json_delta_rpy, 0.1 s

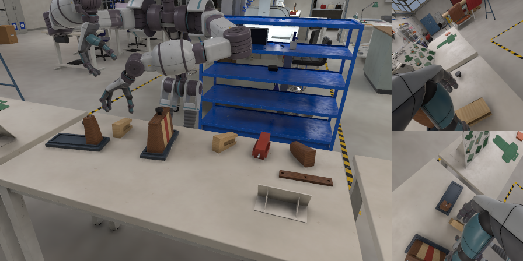R 685 -10 359, -8 61 -79, 10 -78 -62, 94, tips 21 0 153, 30 115 155, 6 115 154. L 591 -27 125, 0 0 -100, -11 99 0, 95, tips 21 0 153, 29 -116 155, 6 -115 155. Base. Camera 1639 749 627, -84 -31 -44, -35 94 1

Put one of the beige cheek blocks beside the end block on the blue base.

{"left": {"position": {"x": 0.4, "y": 0.2, "z": -6.9}, "rotation": {"roll": 0.2, "pitch": 0.0, "yaw": -0.3}, "grip": 0.79, "thumb": {"thumb_x": 0.0, "thumb_y": -1.4, "thumb_z": 0.0}, "index": {"index_x": 0.0, "index_y": 1.8, "index_z": 0.1}, "middle": {"middle_x": 0.0, "middle_y": 1.1, "middle_z": 0.0}}}
